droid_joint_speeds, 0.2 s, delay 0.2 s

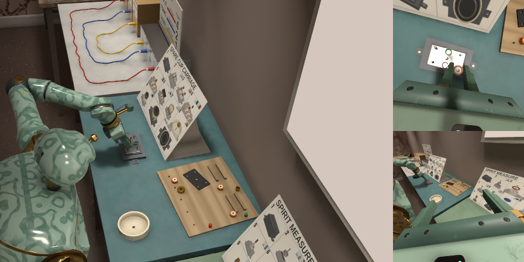R joints 43 49 71 143 -98 133 -40, 261 -312 326, 68 70 -22, 73 -63 24, 110. L joints 69 104 -62 134 -123 69 18, 420 427 62, 45 0 -89, 0 -100 0, 22. Torso joints 225. Base. Camera 87 -950 1347, 31 69 -65, 94 -34 8

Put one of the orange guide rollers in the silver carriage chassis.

[0.00, 0.00, 0.00, 0.00, 0.00, 0.00, 0.00, 0.00, -0.06, -0.03, -0.08, 0.00, -0.10, -0.11, 0.10, 1.00, 0.000, 0.000, 0.000, 0.00]
